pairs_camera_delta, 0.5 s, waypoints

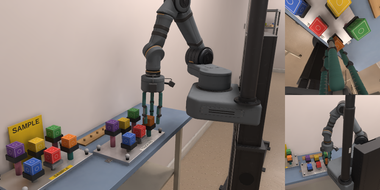R 41 109 1170, -2 96 28, -85 -16 50, 46. Base. Camera 543, 0 -96 -29

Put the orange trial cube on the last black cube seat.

position x=+0 y=+1 z=+0 rotation rx=+0.0 ry=-0.1 rz=+0.0 grip=+14 | base forward=+0 left=+0 turn_left=+0.0
